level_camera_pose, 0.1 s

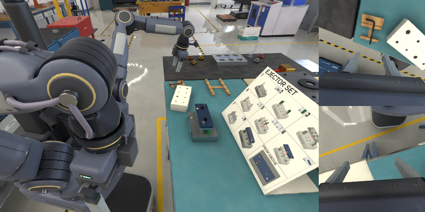R -87 309 167, 0 100 0, 22 0 97, 110. L 92 438 939, -20 97 10, 26 16 -95, 54. Base. Camera 589, -1 62 79, 100 2 0
R478577292500600500522500597110 L523609485480597510526516405054 B500500500

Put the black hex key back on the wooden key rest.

done
